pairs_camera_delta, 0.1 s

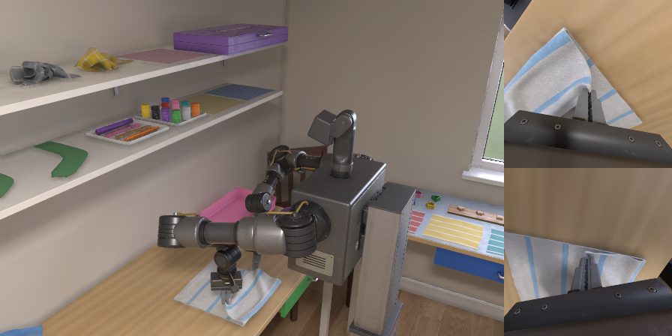R 15 401 1899, -14 91 39, 99 16 -3, 2. L -99 487 1691, -7 87 48, -99 1 -16, 3. Base. Camera 1152, 2 -92 -38

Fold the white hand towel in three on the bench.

R: position x=-4 y=+4 z=+4 rotation rx=-0.2 ry=-0.4 rz=+0.9 grip=-2 | L: position x=-4 y=+4 z=+4 rotation rx=+0.8 ry=-1.0 rz=+0.0 grip=-2 | base forward=+0 left=+0 turn_left=+0.0
